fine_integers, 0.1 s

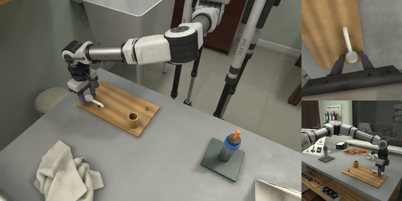R 728 -251 33, 0 0 -100, 99 11 0, 47. Base. Camera 1050 299 678, -54 -39 -75, -59 80 1
72850,-25144,3298,20993,23352,28,4654,0,0,0

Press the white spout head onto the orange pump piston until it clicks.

72848,-25153,3313,20997,23349,21,654,-6,5,0
